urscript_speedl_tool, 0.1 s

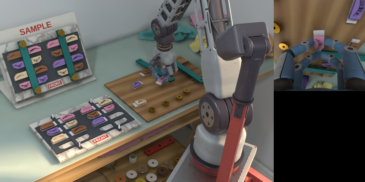R 162 1001 1488, 9 99 12, -81 0 58, 20, tips 18 -18 146, 18 18 146, -18 9 143, -18 -7 143. Base. Camera 1051, 3 59 81, 100 -5 0

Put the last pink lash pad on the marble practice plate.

speedl(in_tool([0.211, 0.083, -0.099, -0.24, -0.03, -1.36]), a=5)
rq_move(245)
set_thumb([0.000, 0.000, 0.000])
set_index([0.000, 0.000, 0.000])
set_middle([0.000, 0.000, 0.000])
set_ring([0.000, 0.000, 0.000])
set_base([0.000, 0.000, 0.00])
